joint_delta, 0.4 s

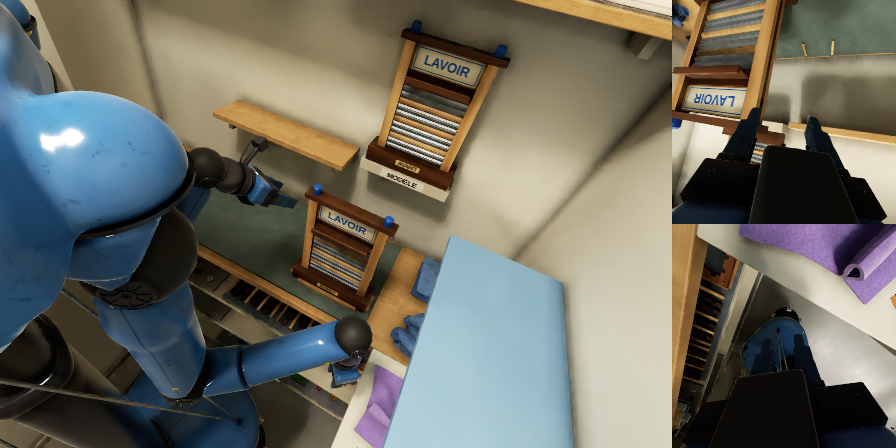R joints 35 -8 118 0 -110 0, 320 -385 901, 0 0 -100, -58 -82 0, 26. L joints -51 11 140 -33 -104 -160, 439 -39 1189, 78 -13 -61, 15 99 -1, 60. Torso joints 751. Base. Camera 39 -481 1696, 59 40 -70, 67 -73 15

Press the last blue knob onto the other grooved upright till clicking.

R500500499500501500500 L545361519540613536500 B500500500
